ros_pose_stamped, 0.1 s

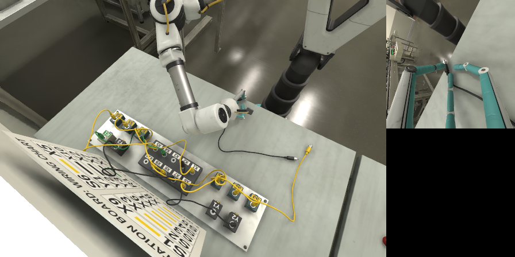R 268 -182 15, -78 15 -61, 60 -11 -79, 22, tips 0 -22 199, 12 7 200, -13 7 200. Base. Camera 771 -139 688, -40 -22 -89, -46 89 -2
pose: {position: {x: 0.2683, y: -0.1820, z: 0.0155}, orientation: {x: -0.691, y: -0.574, z: 0.279, w: 0.339}}
gripper: {position: 0.0219}
thumb: {thumb_x: 0.0000, thumb_y: -0.0224, thumb_z: 0.1994}
index: {index_x: 0.0124, index_y: 0.0073, index_z: 0.1996}
middle: {middle_x: -0.0133, middle_y: 0.0073, middle_z: 0.1996}
base: {forward: 0.0000, left: 0.0000, turn_left: 0.000}

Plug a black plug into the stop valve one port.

pose: {position: {x: 0.2661, y: -0.1852, z: 0.0233}, orientation: {x: -0.726, y: -0.530, z: 0.259, w: 0.352}}
gripper: {position: 0.0313}
thumb: {thumb_x: 0.0000, thumb_y: -0.0221, thumb_z: 0.1994}
index: {index_x: 0.0140, index_y: 0.0148, index_z: 0.2012}
middle: {middle_x: -0.0170, middle_y: 0.0159, middle_z: 0.2014}
base: {forward: 0.0000, left: -0.0001, turn_left: 0.001}
